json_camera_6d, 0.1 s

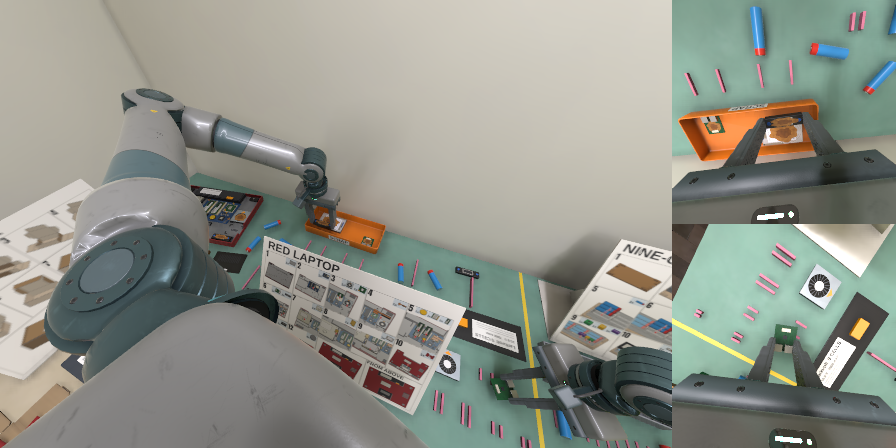R 395 368 500, -13 60 79, 0 -80 60, 32. L -48 -8 798, 5 56 82, -93 -27 24, 69. Base. Head 40 49. Camera 658, 0 -66 -75
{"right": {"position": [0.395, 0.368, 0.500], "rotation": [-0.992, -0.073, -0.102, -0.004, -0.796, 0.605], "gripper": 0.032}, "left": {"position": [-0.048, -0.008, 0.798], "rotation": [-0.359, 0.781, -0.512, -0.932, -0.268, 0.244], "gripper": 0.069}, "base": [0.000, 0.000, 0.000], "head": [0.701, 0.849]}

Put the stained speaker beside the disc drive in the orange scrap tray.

{"right": {"position": [0.395, 0.367, 0.499], "rotation": [-0.992, -0.073, -0.102, -0.004, -0.797, 0.604], "gripper": 0.000}, "left": {"position": [-0.042, -0.006, 0.799], "rotation": [-0.389, 0.775, -0.498, -0.920, -0.292, 0.263], "gripper": 0.059}, "base": [0.000, 0.000, 0.000], "head": [0.700, 0.849]}
